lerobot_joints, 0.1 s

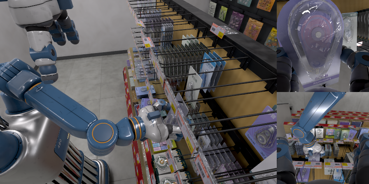R joints -19 18 6 54 -22 115 -73, 415 -168 655, 0 0 -100, 0 100 0, 115, tips 0 -72 116, 15 70 117, -15 70 117. L joints -56 79 -31 47 106 -52 -170, 670 -201 431, 95 26 -17, -25 96 8, 39, tips 0 33 115, 15 -30 115, -15 -28 115. Torso joints 324. Camera 531 -449 783, 9 73 -68, 99 -15 -3
{"right_j1.pos": -19.2, "right_j2.pos": 18.2, "right_j3.pos": 6.5, "right_j4.pos": 53.8, "right_j5.pos": -22.3, "right_j6.pos": 115.4, "right_j7.pos": -72.8, "right_grip.pos": 100, "right_thumb_x.pos": 0.0, "right_thumb_y.pos": -71.6, "right_thumb_z.pos": 115.8, "right_index_x.pos": 15.3, "right_index_y.pos": 70.4, "right_index_z.pos": 117.4, "right_middle_x.pos": -15.3, "right_middle_y.pos": 70.4, "right_middle_z.pos": 117.4, "left_j1.pos": -56.3, "left_j2.pos": 79.0, "left_j3.pos": -31.2, "left_j4.pos": 47.3, "left_j5.pos": 106.3, "left_j6.pos": -52.1, "left_j7.pos": -169.8, "left_grip.pos": 34, "left_thumb_x.pos": 0.0, "left_thumb_y.pos": 32.7, "left_thumb_z.pos": 114.5, "left_index_x.pos": 15.4, "left_index_y.pos": -29.6, "left_index_z.pos": 115.1, "left_middle_x.pos": -15.1, "left_middle_y.pos": -28.4, "left_middle_z.pos": 114.8, "t1.pos": 324.3}

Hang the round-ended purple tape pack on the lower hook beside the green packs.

{"right_j1.pos": -19.2, "right_j2.pos": 18.1, "right_j3.pos": 6.5, "right_j4.pos": 53.9, "right_j5.pos": -22.3, "right_j6.pos": 115.4, "right_j7.pos": -72.8, "right_grip.pos": 100, "right_thumb_x.pos": 0.0, "right_thumb_y.pos": -71.6, "right_thumb_z.pos": 115.8, "right_index_x.pos": 15.3, "right_index_y.pos": 70.4, "right_index_z.pos": 117.4, "right_middle_x.pos": -15.3, "right_middle_y.pos": 70.4, "right_middle_z.pos": 117.4, "left_j1.pos": -57.6, "left_j2.pos": 76.1, "left_j3.pos": -29.7, "left_j4.pos": 50.7, "left_j5.pos": 107.2, "left_j6.pos": -52.7, "left_j7.pos": -171.8, "left_grip.pos": 21, "left_thumb_x.pos": 0.0, "left_thumb_y.pos": 17.4, "left_thumb_z.pos": 108.5, "left_index_x.pos": 15.2, "left_index_y.pos": -21.4, "left_index_z.pos": 112.9, "left_middle_x.pos": -15.2, "left_middle_y.pos": -23.5, "left_middle_z.pos": 113.8, "t1.pos": 324.3}
